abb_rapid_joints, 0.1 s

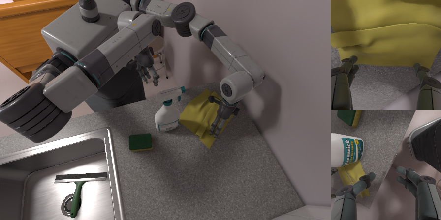R joints 140 32 -97 120 -72 90 105, 394 -60 1040, 24 -9 -97, -91 33 -26, 46, tips 0 -32 146, 12 31 146, -12 31 146. L joints 116 -5 -110 32 -68 80 111, 746 -54 942, 15 -6 -99, 24 97 -2, 124, tips 0 71 146, 12 -70 147, -12 -70 147. Torso joints 162. Camera 663 -423 1602, -23 41 -88, 88 47 -1
T_ROB_R: MoveAbsJ [140.3,32.1,-96.9,120.3,-71.6,90.1,105.4], vmax, fine, tool0;
T_ROB_R: g_MoveTo 46.2;
T_ROB_R: Set_thumb [0.0,-32.3,145.7];
T_ROB_R: Set_index [11.5,30.9,146.2];
T_ROB_R: Set_middle [-11.5,31.0,146.1];
T_ROB_L: MoveAbsJ [115.5,-4.8,-110.4,31.9,-67.8,80.1,110.7], vmax, fine, tool0;
T_ROB_L: g_MoveTo 124.1;
T_ROB_L: Set_thumb [0.0,71.3,145.8];
T_ROB_L: Set_index [11.5,-69.9,146.8];
T_ROB_L: Set_middle [-11.5,-69.9,146.9];
Set_torso [162.0];

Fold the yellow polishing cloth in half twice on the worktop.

T_ROB_R: g_MoveTo 46.0;
T_ROB_R: Set_thumb [0.0,-32.1,145.0];
T_ROB_R: Set_index [11.5,31.2,146.3];
T_ROB_R: Set_middle [-11.5,31.3,146.2];
T_ROB_L: MoveAbsJ [114.6,-4.5,-110.6,32.5,-68.2,79.0,110.8], vmax, fine, tool0;
T_ROB_L: g_MoveTo 124.4;
T_ROB_L: Set_index [11.5,-70.3,146.7];
T_ROB_L: Set_middle [-11.5,-70.2,146.8];
